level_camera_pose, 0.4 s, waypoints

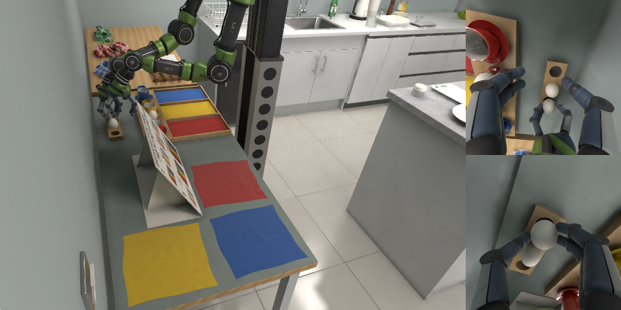R -516 829 1378, 0 100 0, 58 0 81, 36, tips 0 -27 145, 12 27 147, -12 26 147. L -420 748 1261, 0 100 0, -90 0 -44, 58, tips 0 38 146, 12 -37 147, -12 -36 147. Base. Camera 1685, 5 60 80, 100 -8 0
R371707595500600500558500581036t500500500i500500500m500500500 L395687565500600500410500456058t500500500i500500500m500500500 B500500500

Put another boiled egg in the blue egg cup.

R371699596500600500558499581022t500506499i500494499m500496499
